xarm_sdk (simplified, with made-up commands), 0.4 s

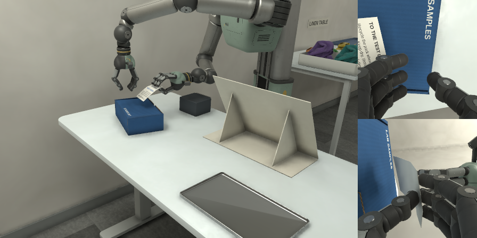R 488 -18 915, 96 26 -8, 8 1 100, 0, tips 0 -6 144, 23 10 146, 0 7 147, -23 9 145. L 634 -18 922, 0 1 -100, 100 7 0, 24, tips 0 21 145, 23 -20 147, 0 -20 147, -23 -20 147. Base. Camera 837 1413 1361, -28 -88 -38, -95 30 2
right.set_servo_cartesian([487.6, -18.1, 914.7, 94.4, -0.8, 104.9])
right.set_gripper_position(0)
right.move_thumb(0.0, -5.9, 143.6)
right.move_index(23.0, 9.6, 145.8)
right.move_middle(0.0, 7.3, 147.0)
right.move_ring(-23.0, 8.6, 145.4)
left.set_servo_cartesian([633.9, -18.3, 921.6, -179.8, -0.4, 94.1])
left.set_gripper_position(159)
left.move_thumb(0.0, 21.3, 144.9)
left.move_index(23.0, -20.2, 146.8)
left.move_middle(0.0, -19.9, 146.8)
left.move_ring(-23.0, -19.7, 146.5)
base.move(0.0, 0.0, 0.0)

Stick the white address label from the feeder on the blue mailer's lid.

right.set_servo_cartesian([523.0, -17.5, 912.9, 97.5, -1.2, 98.1])
right.move_thumb(0.0, -0.5, 140.6)
right.move_index(23.0, 9.2, 146.1)
right.move_middle(0.0, -0.5, 142.8)
right.move_ring(-23.0, 8.2, 145.7)
left.set_servo_cartesian([650.7, -11.6, 910.5, -179.9, -0.3, 94.7])
left.set_gripper_position(157)
left.move_thumb(0.0, 21.5, 144.8)
left.move_index(23.0, -19.6, 146.9)
left.move_middle(0.0, -19.6, 146.8)
left.move_ring(-23.0, -20.4, 147.1)
